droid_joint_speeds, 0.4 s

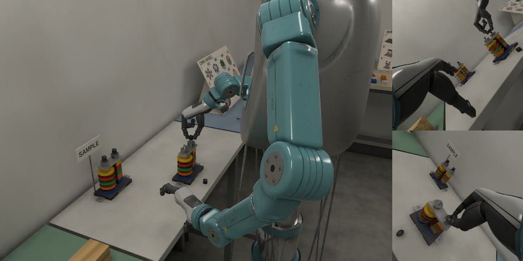R joints 0 19 -44 115 -10 -66 36, 346 -74 150, 7 2 -100, 97 25 8, 3, tips 15 34 124, 16 59 126, 7 45 63. L joints -20 48 -40 86 35 37 -5, 274 250 82, 55 -33 -77, -66 40 -64, 96, tips 15 12 123, 21 -106 124, 4 -106 125. Torso joints 503. Base. Camera -36 970 710, 30 -85 -44, -94 -33 0

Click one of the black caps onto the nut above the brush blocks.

[0.00, 0.00, 0.00, -0.03, 0.00, 0.03, 0.01, 1.00, 0.000, 0.000, 0.000, 0.000, 0.000, 0.000, 0.000, 0.000, 0.000, 0.00, 0.00, 0.00, 0.00, 0.00, 0.00, 0.00, 0.00, 0.000, 0.000, 0.000, 0.000, 0.000, 0.000, 0.000, 0.000, 0.000, 0.000, 0.000, 0.000, 0.000]
